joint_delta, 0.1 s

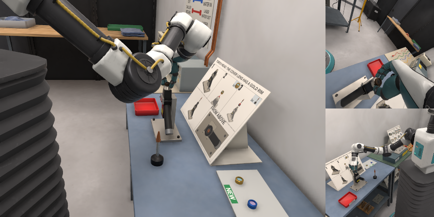R joints 22 39 92 72 -91 -53, 477 -353 204, 2 2 -100, 47 88 3, 23, tips 15 26 124, 24 64 125, 6 65 126, -10 40 64, -21 39 58. Torso joints 424. Base. Camera -329 -638 507, 84 31 -43, 37 -93 6

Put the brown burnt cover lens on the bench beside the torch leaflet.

R500499498499500499479t502513497i499494498m500492497r500500497l501500497 B500500500
